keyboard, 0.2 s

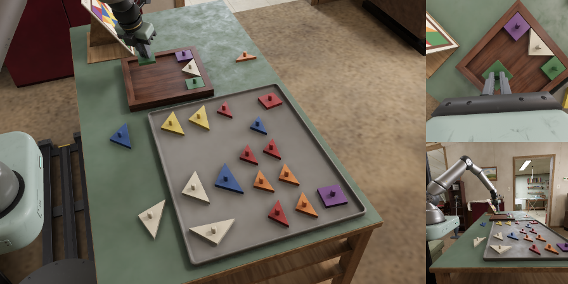R -248 701 1102, 12 96 25, 91 0 -42, 11. Base. Camera 800, -3 71 70, 100 5 0

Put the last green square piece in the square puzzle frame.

> a22 f4 w19 q1 x11
